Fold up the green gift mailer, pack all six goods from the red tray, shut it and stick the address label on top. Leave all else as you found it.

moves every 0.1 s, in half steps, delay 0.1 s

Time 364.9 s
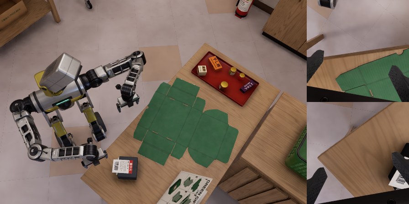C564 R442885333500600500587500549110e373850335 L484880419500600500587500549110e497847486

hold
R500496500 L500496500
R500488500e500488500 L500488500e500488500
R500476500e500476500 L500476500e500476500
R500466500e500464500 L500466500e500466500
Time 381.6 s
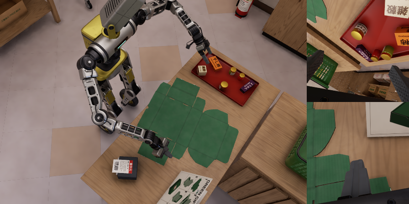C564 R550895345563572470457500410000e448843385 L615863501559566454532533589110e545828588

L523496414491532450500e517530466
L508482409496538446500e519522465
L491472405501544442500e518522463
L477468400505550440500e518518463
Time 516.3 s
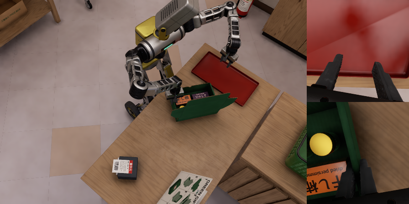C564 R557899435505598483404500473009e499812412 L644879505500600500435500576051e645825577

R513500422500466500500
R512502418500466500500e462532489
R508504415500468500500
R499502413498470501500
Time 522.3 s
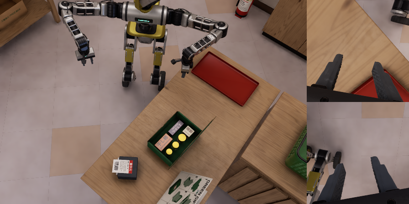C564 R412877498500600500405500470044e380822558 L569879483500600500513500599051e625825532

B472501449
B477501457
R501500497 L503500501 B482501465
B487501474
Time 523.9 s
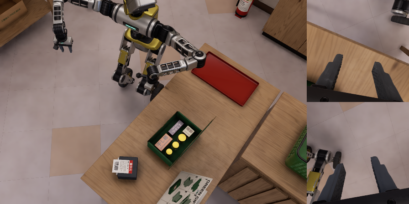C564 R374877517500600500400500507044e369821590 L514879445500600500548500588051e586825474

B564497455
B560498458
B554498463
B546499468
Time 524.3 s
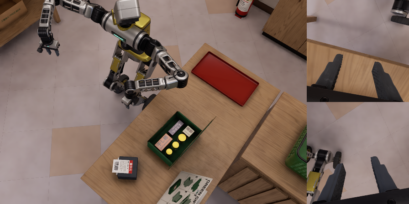C564 R354877510500600500402500520044e358821583 L484879420500600500559500580051e558825439

B537499474
B526499482
R502498499 L503500501 B515500490
hold
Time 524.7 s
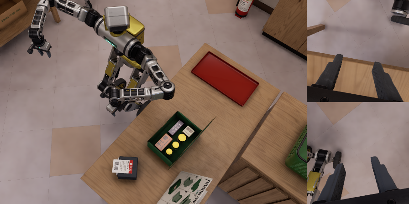C564 R343877508500600500404500527044e351821580 L466879409500600500565500576051e539825420

B501500505
L503498501 B503500512
B506500519
B509500525
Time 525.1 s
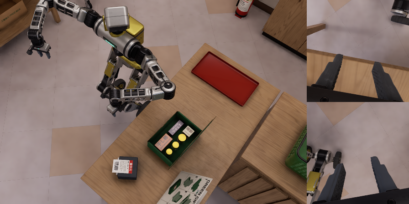C564 R343877504500600500403500525044e350821577 L468879408500600500563500577051e539825419

R499500498 B510500532
B512500539
L502502499 B514501545
R502500499 B516501551
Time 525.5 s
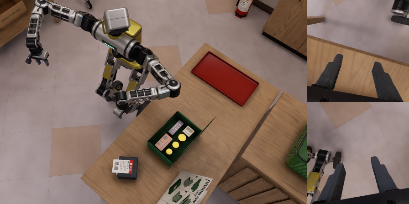C564 R343877487500600500401500515044e343821562 L478879405500600500555500584051e547825423

B517501556
R502500499500498500500 B518501561
B520501566
B521501570
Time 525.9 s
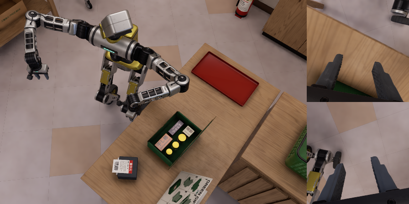C564 R348877460500600500400500497044e336821535 L495879402500600500540500592051e559825432

R499500498 L502500499 B522502574
B523502577
B524502580
B525502582
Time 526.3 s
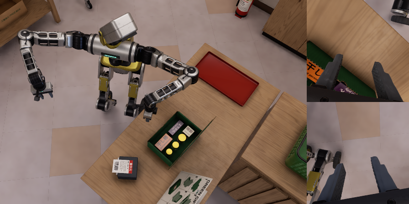C564 R361877426500600500403500474044e333821497 L518879403500600500518500598051e573826446

B525502584
R502500499 B525502585
B525502585
B526502585
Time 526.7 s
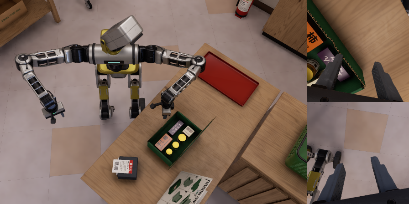C564 R385877393500600500413500451044e339821455 L542879410500600500493500600051e585826465

B526502585
B525502583
B524501581
B523501579
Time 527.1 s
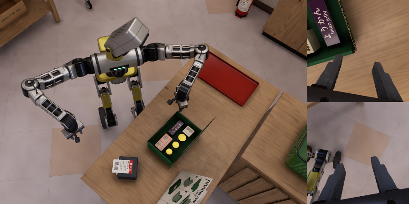C564 R416877367500600500428500431044e356821415 L564879423500600499468500595051e592826487

B523502576
B522502573
L500500500 B521501569
R498500501 B519501564
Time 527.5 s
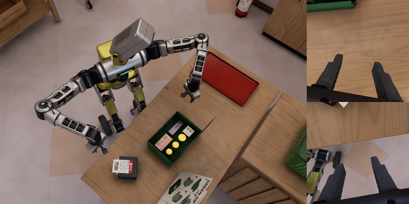C564 R449877351500600500445500416044e380821384 L580879438500600499448500585051e593826507

B518501559
B516501554
B514501549
B513500543
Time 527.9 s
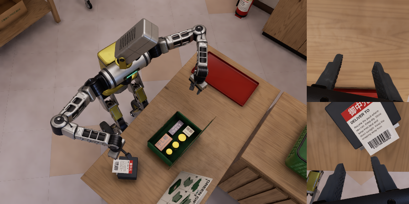C564 R475877344500600500460500408044e403821363 L590879453500600499434500575051e590826523

R498500501 B511500536
L499500498 B509500530
B507500523
R498498501 B505500516
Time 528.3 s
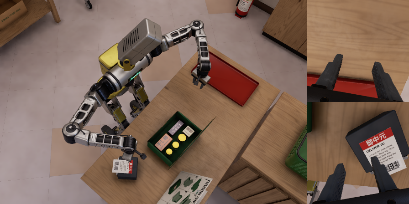C564 R492877342500600500470500405044e419821353 L594879462500600499426500568051e587825533

R497500499500502500500 L499500498 B503500509
L499500498
hold
hold
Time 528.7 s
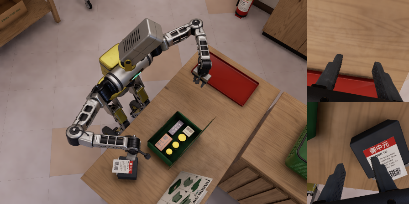C564 R495877341500600500472500404044e424821350 L595879464500600500425500566051e586825535

hold
hold
B494500500
B484500500
B478500500
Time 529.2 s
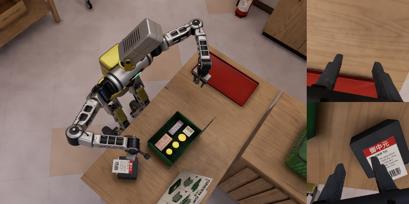C564 R495877341500600500472500404044e423821351 L595879464500600500425500566051e586825536

B483500500
hold
hold
hold
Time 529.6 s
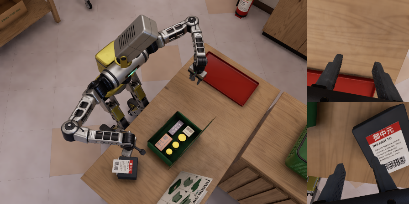C564 R489877346500600500472500404044e418821355 L589879469500600499425501566051e581825540

hold
hold
hold
R525478488500496500500 L505482464499500503500
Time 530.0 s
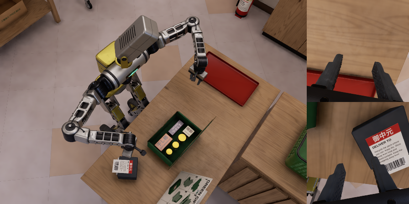C564 R490877346500600500472500404044e418821355 L590879468500600500425500566051e581825540

R552454478502490499500 L512464425498500505500
R565442473504470499500 L514458403494500513500
R565442473503452497500 L513456401488502520503
R565442473501444491500 L510454404481502518500
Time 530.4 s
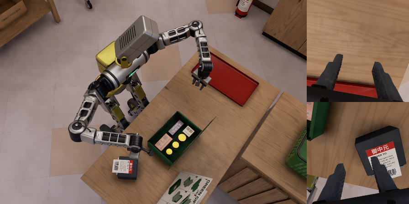C564 R500867341500600502487502401044e427817354 L592872452493600497425497566051e585821528

R565446473499444487500 L510454404476500516495
R566448470498444484500 L511456401475500512500e504490443
R570452469495444482500 L515458400472502506492e501490442
R573458466493444481500 L524460401469502503500e500494444
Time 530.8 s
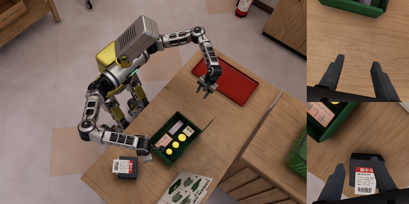C564 R514856335509600503528501404044e440813354 L595862431482596480426500567044e587818513

R576462464490446480500 L536462403470502501500
R584472463488448479500 L549466404470502499500
R586482463485450478500 L557474409471502498500
R579490465489464483500 L563482424480502497500
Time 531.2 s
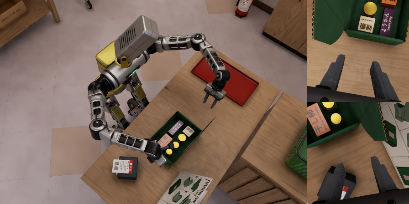C564 R531849328522597503562488423044e454812355 L603854411481590460427514567044e586818500

R570492469492480490500 L563486440488500496500
R553496477496490495500 L552490457
R528498489 L528494478497500497500
R507498495
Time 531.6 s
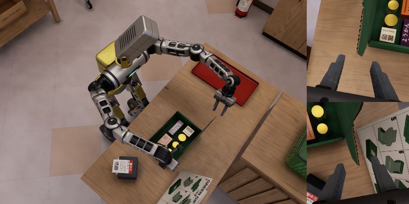C564 R545847322529596502572480433044e471814360 L615852399482586453428520566044e583820482

R499498498497500499500
hold
hold
hold
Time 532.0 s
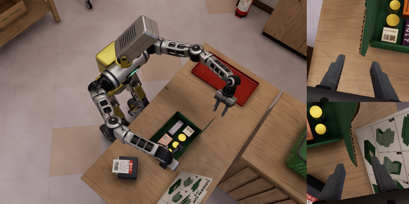C564 R545847322529596502572479434044e472814360 L615851399482586453428522566044e582820481

R504514499500500500497 L495518491500500500497
R510530498500500500493 L491534482500500500504
R512540498 L491542478
R513538499500500500497 L491540478500500500496
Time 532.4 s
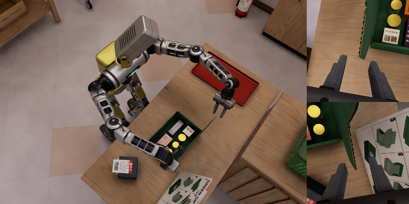C564 R546851322529596502572479434037e472815360 L614856396482586453428521566038e582821480

R511538502 L490538478
R510534505500500500489 L487536482500500500489
R495522515503500503500e483500494 L480522499503500503500
R476510526504500505489 L475508518504498505489
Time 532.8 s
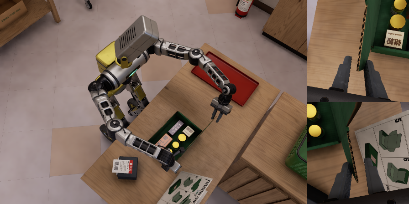C564 R548859322529596502572480434023e473819359 L611864392482586453428521566023e582825478

R463502533504500505500 L470500529504500505500
R463502531504500505500 L472500528504500505500
R477500519503500503500 L482500515
L493500505
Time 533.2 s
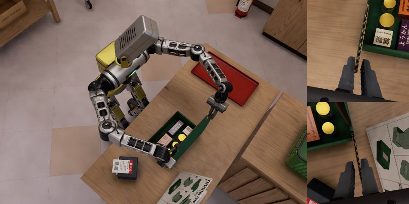C564 R542860329525597504573484433012e464817356 L606864398479587456427516566012e585825485

L498500501
R500500500500500500488 L500500500500500500488
hold
hold
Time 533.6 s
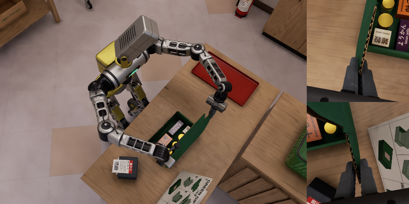C564 R541860329525597505573484433002e462817355 L605864398479587456427516566003e585825487

hold
R498500501502502499500 L498500501500498500500
R495502504502514499500 L496502506498486501500
R490504508503528497500 L489502511497472503500e508486544
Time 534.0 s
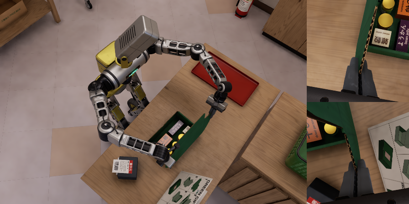C564 R541860329525597505571485431002e462817355 L605864398480587455425516565002e585825487

R487502511505536496500 L485504512495464504500e508486555
R488502513505536496500 L483502513495464504500
R490502512505536496500 L483502511496464506500
R492502514505538496500 L482502509496464506500
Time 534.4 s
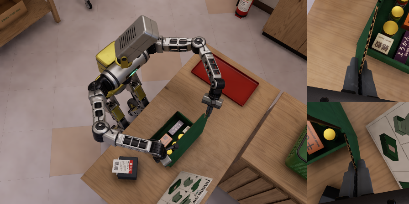C564 R539860332529596500551484416002e456816354 L602865400490585448411516543002e587822497

R495500515505538496500 L481502507496462506500
R497500514505538496500e485488501 L479504508496464506500
R499500513505538496500e488486502 L479504506496464506500
R499502515505538496500e491486504 L478504504496464506500
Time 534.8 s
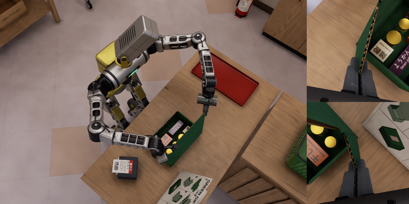C564 R538861335531595495526486404002e451815354 L598866402502583444402514517002e587819503

R499502515505538496500 L479504502496464506500
R500502517505538496500 L479502502495464504500
R500502517505538496500 L478502500495464504500
R500500517505538496500 L478502498495464504500e489470487
